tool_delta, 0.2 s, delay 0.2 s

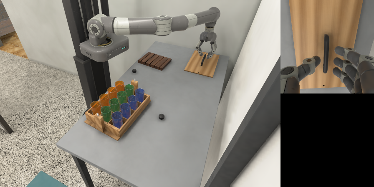R 492 661 1210, 8 100 -4, 90 -9 -44, 32, tips 0 -29 176, 30 26 178, 0 26 178, -30 26 178. Base. Camera 741, 0 66 75, 100 0 0

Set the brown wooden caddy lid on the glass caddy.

R501498520500500500491t500504500i500494500m500495501r500495501 B500500500
